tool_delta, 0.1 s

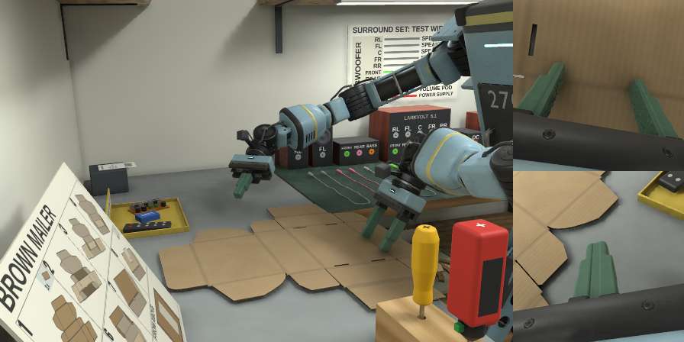R -56 343 1168, -36 50 -79, -91 0 41, 0. L 244 393 956, -50 86 -12, -24 -1 97, 70. Base. Camera 1230, -1 24 97, 100 3 0

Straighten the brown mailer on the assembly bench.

R500500500500500500501 L490501500500499500500 B500500500
